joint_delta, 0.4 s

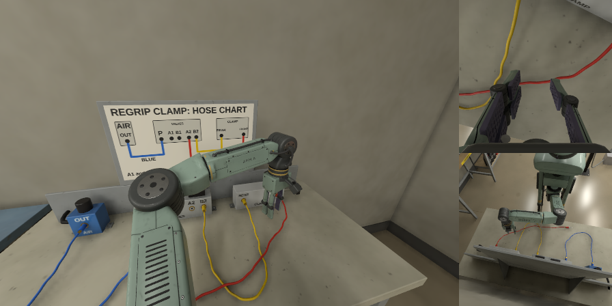R joints -17 113 80 93 -113 -97 -101, 650 -284 110, 1 0 -100, 36 -93 1, 44. Torso joints 580. Base. Camera 247 -22 500, 91 -22 -36, -24 -97 0

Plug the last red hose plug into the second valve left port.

R307489418680459497321500 B500500500
